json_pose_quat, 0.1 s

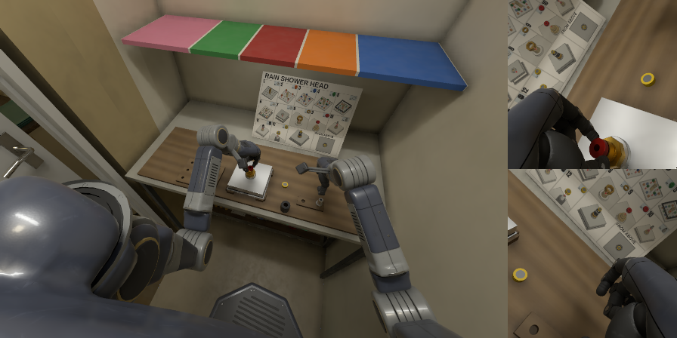R 521 -29 143, 0 -1 -100, 97 25 0, 32, tips 16 14 108, 16 79 109, 6 44 74, -10 40 66, -21 39 60. L 517 219 106, 0 0 -100, -86 51 0, 9, tips 16 -29 124, 15 -62 125, 6 -45 64, -10 -42 57, -22 -41 52. Camera 103 29 689, 56 24 -80, 39 -92 0
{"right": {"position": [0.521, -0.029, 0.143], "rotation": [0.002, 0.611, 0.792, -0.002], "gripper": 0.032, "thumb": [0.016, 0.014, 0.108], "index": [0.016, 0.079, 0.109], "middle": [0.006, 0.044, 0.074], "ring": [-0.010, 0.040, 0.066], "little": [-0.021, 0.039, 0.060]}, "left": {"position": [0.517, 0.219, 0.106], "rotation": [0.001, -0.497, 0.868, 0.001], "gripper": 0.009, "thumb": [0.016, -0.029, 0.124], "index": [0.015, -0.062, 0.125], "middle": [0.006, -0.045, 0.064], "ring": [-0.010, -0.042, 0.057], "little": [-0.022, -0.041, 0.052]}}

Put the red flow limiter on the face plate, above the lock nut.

{"right": {"thumb": [0.015, 0.014, 0.108], "index": [0.016, 0.080, 0.109], "middle": [0.006, 0.043, 0.074], "ring": [-0.010, 0.040, 0.065]}, "left": {"position": [0.517, 0.219, 0.103], "gripper": 0.000, "thumb": [0.017, -0.037, 0.122], "index": [0.016, -0.055, 0.123], "ring": [-0.011, -0.043, 0.057], "little": [-0.021, -0.040, 0.053]}}
